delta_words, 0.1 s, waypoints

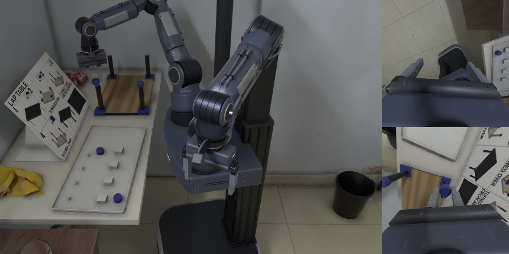R -399 721 1329, 0 100 -1, -92 -1 -39, 29. L 47 649 657, 0 100 0, -89 0 45, 110. Base. Camera 918, 0 59 81, 100 0 0

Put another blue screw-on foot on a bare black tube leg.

R left 3 down 2 away 37 tipaway 1 ccw 8 close 29 L right 0 tipaway 0 B501500500
